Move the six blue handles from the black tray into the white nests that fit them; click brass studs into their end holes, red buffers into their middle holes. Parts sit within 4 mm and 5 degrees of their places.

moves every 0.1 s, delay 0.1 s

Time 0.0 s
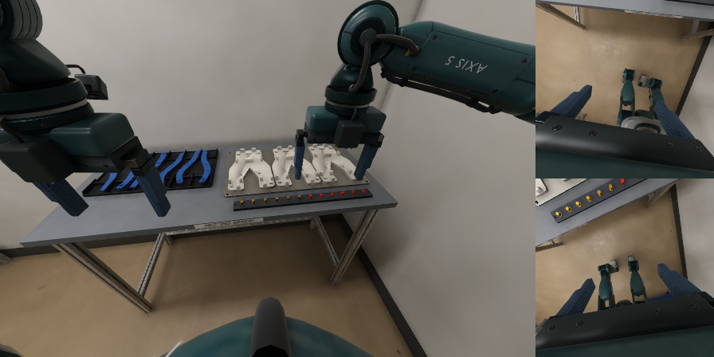C538 R535556318500600500600500500110e603518293 L454549290500600500600500499110e389495251

hold
B502501501
B508505502
B516510504
B525516506
B533520508
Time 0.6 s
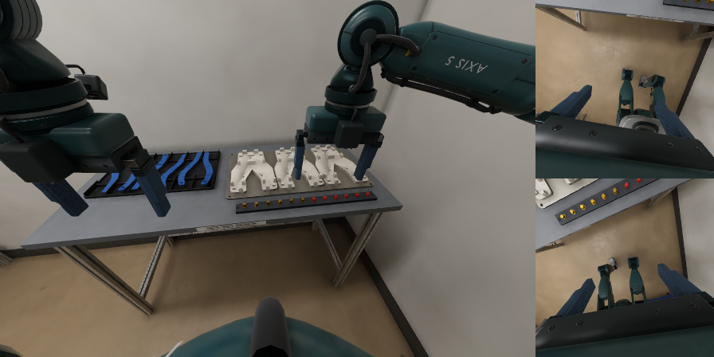C538 R534556318500600500600500500110e603518293 L454549290500600501600500499110e389495251

B540524509
B545528511
B549531512
B554534513
B557536514
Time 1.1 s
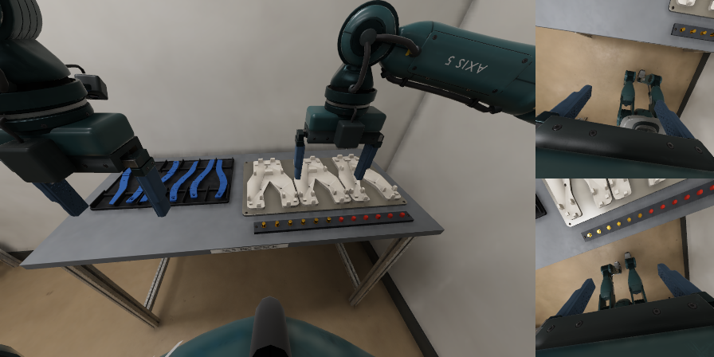C538 R535556318500600500600500500110e603518293 L454549290500600501600500499110e389495251

B557536514
B558537514
B557536514
B556535514
B553533513
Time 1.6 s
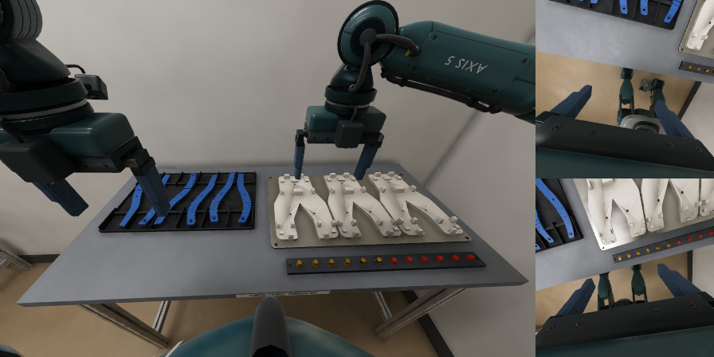C538 R535556318500600499600500500110e606518289 L454549290500600500600500499110e391495248

B549531512
B544527511
B538523510
B530519507
B523515505
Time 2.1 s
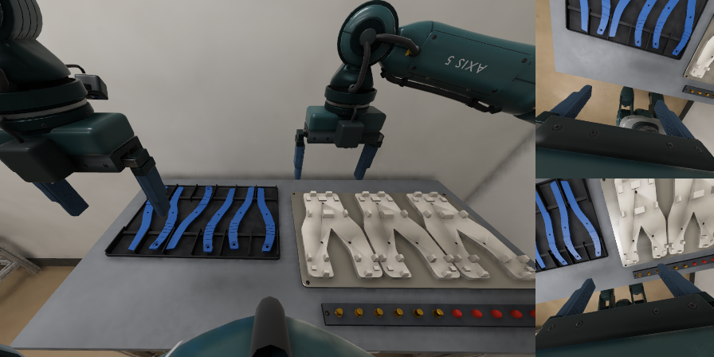C538 R535556318500600499600500500110e603518292 L454549290500600500600500499110e389495250

B515509504
B507504502
hold
hold
hold
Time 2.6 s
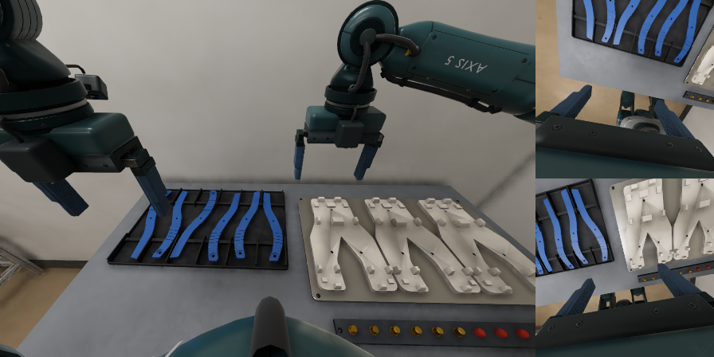C538 R535556318500600499600500500110e603518293 L454549290500600500600500499110e389495251

hold
R496504502500501500460 L495504499500500500460
R492509503500502500460 L489509496500500500460
R484518507500503500460 L478516494500500500460
R476525510500504500460 L470523492500500500460
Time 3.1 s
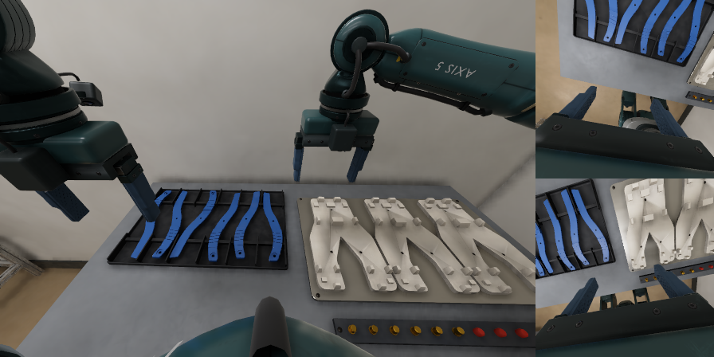C538 R532559319500600500600500498094e602519294 L451552289500600500600500499090e387497250

R472530512500505500460 L464528491500500500460
R470533513500506500465 L461532490500500500468
R469534513500506500500 L461534492
R469533513501506500500 L462535494
R470533513501506500500 L463536497
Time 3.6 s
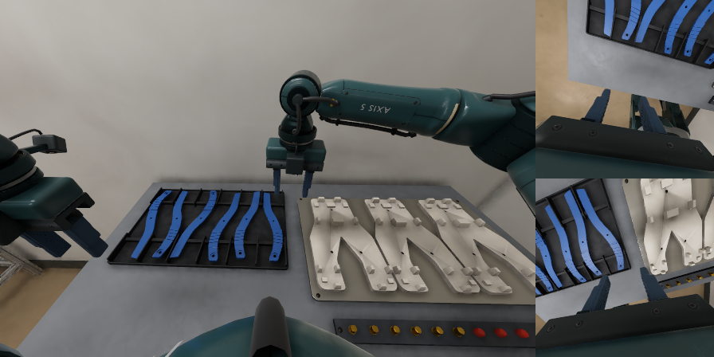C538 R517576326501600499599499488049e589525302 L431568284500600501600500499045e373525240

R470534513500506501500 L464538500
R469534514500506501500 L467540505e506559481
R470533514500506500500 L471542511e505532479
R469533513501506500500 L479542520e501503490
R470532513501506500500 L489539529
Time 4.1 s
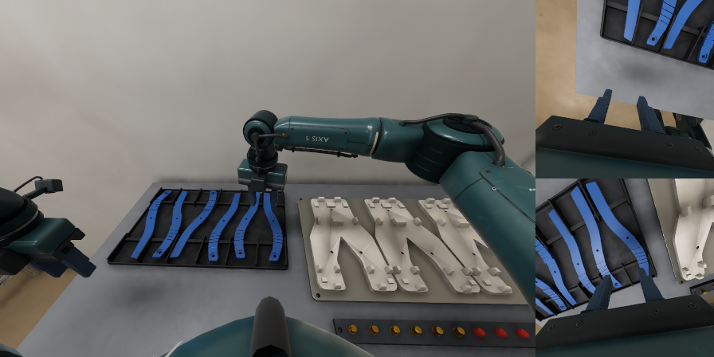C538 R500594333501600499597499477046e572534308 L414589287500600500600500499045e373558229

R474529512501505501500 L501531534500501500500
R478526510500505501500 L508524536
R482519508 L514517537501499501500
R487513506501502500500 L519514540
R493508503501502500500 L525512542
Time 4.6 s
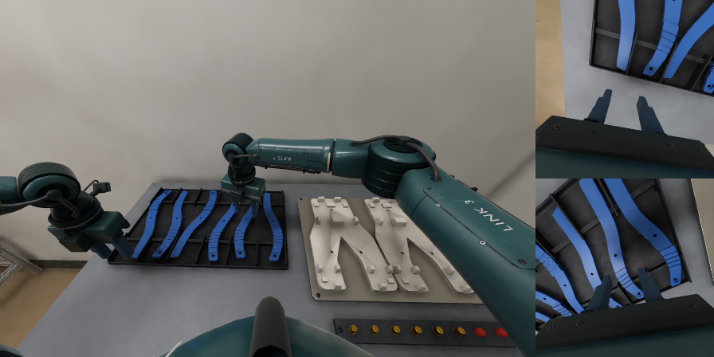C538 R487607338500600499595500469046e557542308 L417603305499600500600501499045e373530244

L529509544
L531507542e532487553
L531505539501500500500e530494545
L527503531
L520501522
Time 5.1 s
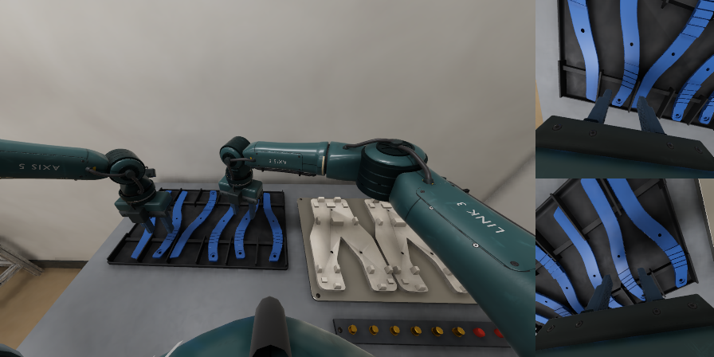C538 R486609338500600500595500467046e554543308 L432609326499600500600501499045e389516274

L511500512
L504500505
hold
hold
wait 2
R500504503
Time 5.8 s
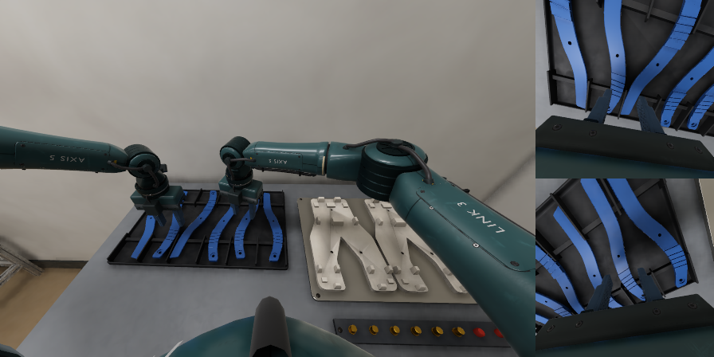C538 R486609338500600500595500467046e555543308 L436609331500600500600500499045e394516280

R499508506500499500500
R498516508
R498522509500499500500
R498525507
R500524504
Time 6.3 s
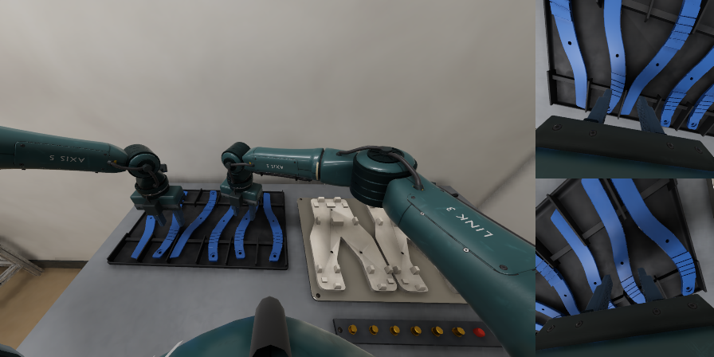C538 R486615341500600499595500469046e552547308 L436609331500600500600500499045e394516280

R500518501
R500511500
hold
R500502500
R500500500500500500467
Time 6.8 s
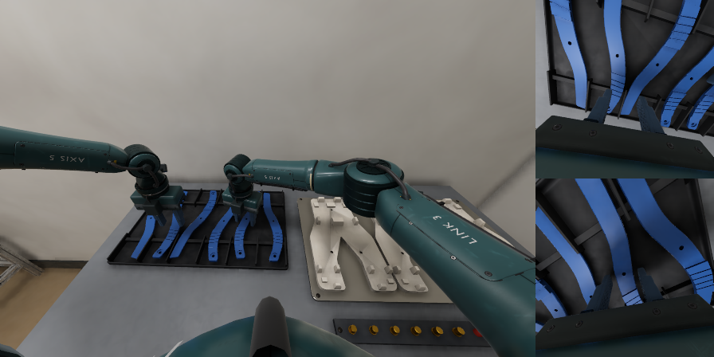C538 R485623342500600500595500469046e550552307 L436609331500600500600500499045e394516280

hold
hold
hold
hold
hold
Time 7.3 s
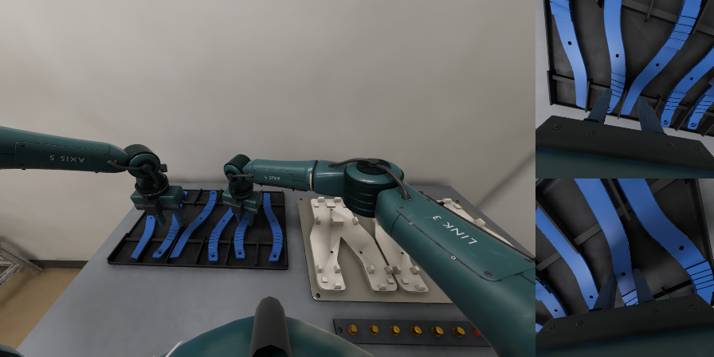C538 R485623342500600500595500469029e550552307 L436609331500600500600500499045e394516280

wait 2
R500494500
R500487500
R500476500
R502469499
R510473497 L498498500500501500500
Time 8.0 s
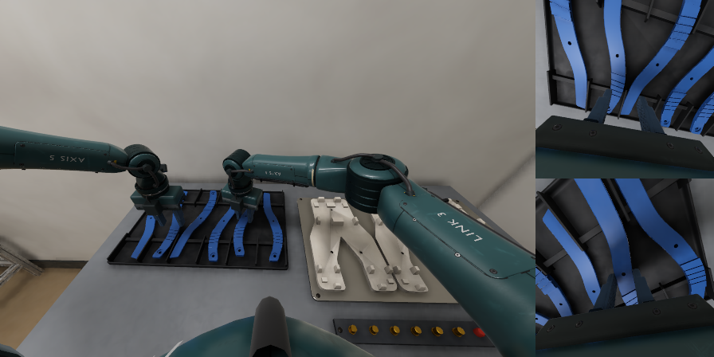C538 R485618342500600500595500469029e551549307 L436609331500600500600500499045e394515280

R521483495 L496496500500502500500
R534492493 L494494500500503500500
R545497490e549491500 L493492500500504500500
R552500489 L492491500500505500500
R554500488 L491490500500505500500
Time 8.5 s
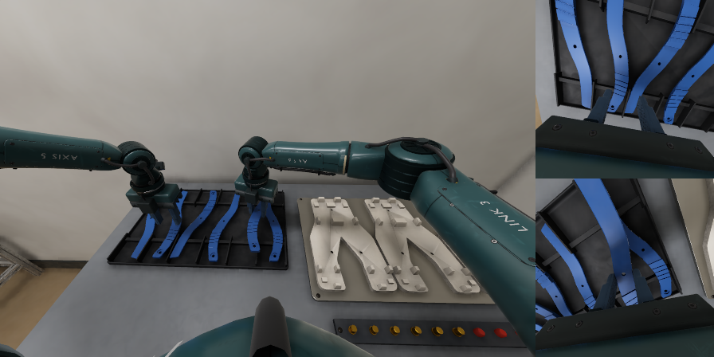C538 R502609339500600500595500469029e573541308 L433606331500600500600500493045e392515277

R553500488 L490491500500505500500
R553500488 L490491500500505500500
R554501488 L491491500500505500500
R554501489 L491491500500505500500
R554500489 L491490500500505500500
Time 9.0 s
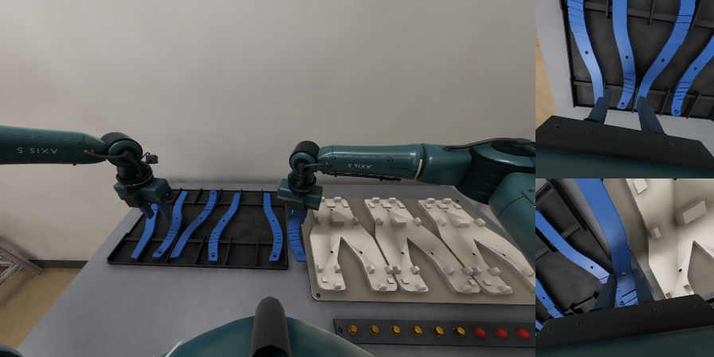C538 R531609333500600500595500469029e600540299 L428601331500600501599500484045e388515273

R554500488499501500500 L490490500500505500500
R554500488e540496468 L491491500500505500500
R554500488 L491491500499505500500
R553500488 L491492500500505500500
R553501488 L490493500500505500500
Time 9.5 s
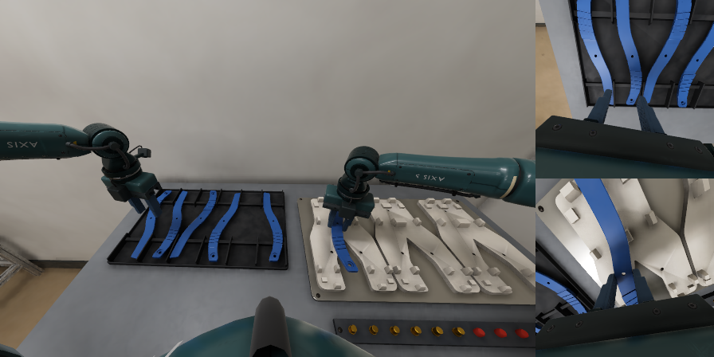C538 R558609327499600499595500468029e619539285 L423596331500600500597500475045e386515269

R554500488 L490496500500505500500
R553500489 L491498500500505500500
R549500490 L491499500500504501500
R544500490 L492500500500504501500
R533500493 L494501500500503500500
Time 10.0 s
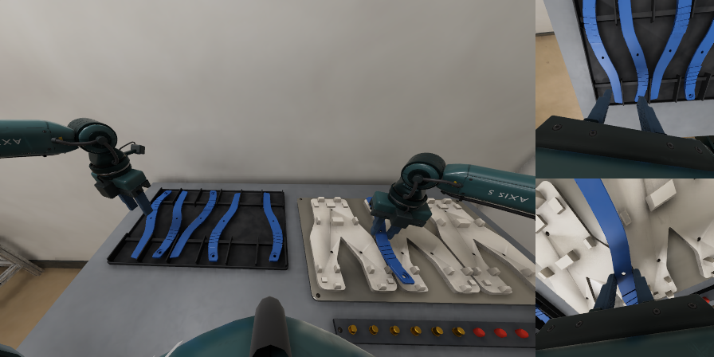C538 R588609321499600499595500468029e635541260 L418594331500600501594500466045e384516266

R520500496 L496500500500502500500
R509500498
hold
hold
hold
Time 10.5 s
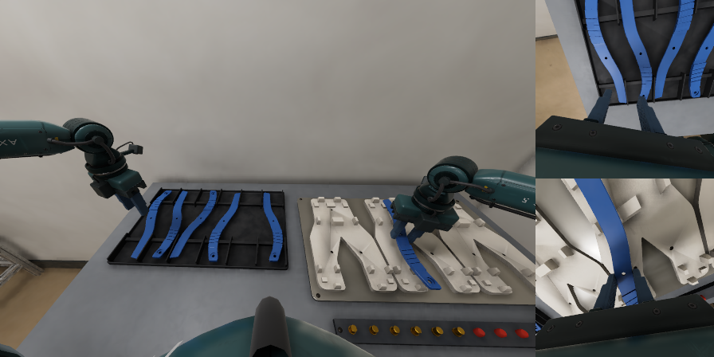C538 R596609319500600499595500468029e636541257 L416594331500600501593500463045e384516266

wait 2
L499499500500499500500
L497498499500498499500
L494497499501497499500
L491495499501496499500
L490494498502495499500
